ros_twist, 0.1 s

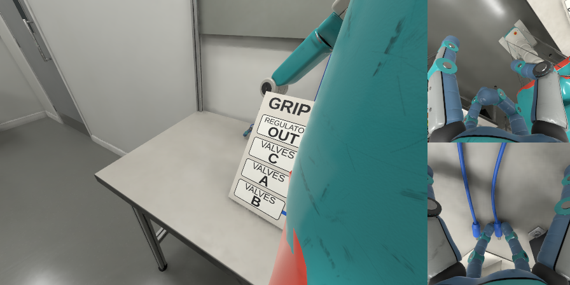R 251 -645 14, -8 12 -99, -98 15 10, 95, tips 0 -95 109, 95 0 109, 0 13 125, -18 0 126. L 414 48 605, 0 0 -100, 0 -100 0, 50, tips 0 32 123, 73 0 123, 0 -32 123, 17 0 79. Base. Head -57 35. Camera 123 -73 412, 44 -69 -58, -84 -54 0

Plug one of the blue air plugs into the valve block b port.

right_twist: {linear: {x: -0.004, y: -0.002, z: 0.022}, angular: {x: 0.00, y: 0.00, z: 0.00}}
right_gripper: {position: 0.078}
right_thumb: {thumb_x: 0.000, thumb_y: 0.000, thumb_z: 0.000}
right_index: {index_x: 0.000, index_y: 0.000, index_z: 0.000}
right_middle: {middle_x: 0.000, middle_y: 0.014, middle_z: -0.002}
right_ring: {ring_x: 0.000, ring_y: 0.000, ring_z: 0.000}
left_twist: {linear: {x: 0.000, y: 0.000, z: 0.000}, angular: {x: 0.00, y: 0.00, z: 0.00}}
left_gripper: {position: 0.049}
left_thumb: {thumb_x: 0.000, thumb_y: 0.000, thumb_z: 0.000}
left_index: {index_x: 0.000, index_y: 0.000, index_z: 0.000}
left_middle: {middle_x: 0.000, middle_y: 0.000, middle_z: 0.000}
left_ring: {ring_x: 0.000, ring_y: 0.000, ring_z: 0.000}
cmd_vel: {linear: {x: 0.000, y: 0.000}, angular: {z: 0.00}}
head: {pan: 0.00, tilt: 0.00}
